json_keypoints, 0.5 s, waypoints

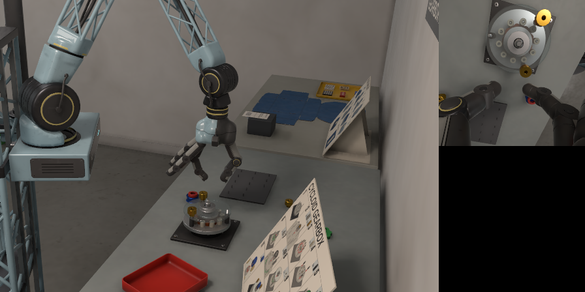R 519 -82 150, 0 1 -100, -98 20 0, 34, tips 0 -29 176, 30 122 159, 0 28 178, -30 125 157. Camera 334 -1448 792, 13 92 -37, 99 -12 5
{"arm": {"points": [518.6, -82.6, 269.7, 545.3, -87.2, 149.8, 492.8, -76.3, 149.6], "thumb": [0.0, -29.4, 175.6], "index": [30.3, 122.3, 159.2], "middle": [0.0, 27.6, 178.0], "ring": [-30.3, 124.6, 156.8]}}

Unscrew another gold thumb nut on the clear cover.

{"arm": {"points": [489.1, -90.6, 231.2, 510.4, -106.2, 111.1, 467.7, -73.8, 111.3], "thumb": [0.0, -29.5, 175.8], "index": [30.3, 125.3, 156.2], "middle": [0.0, 27.9, 178.0]}}
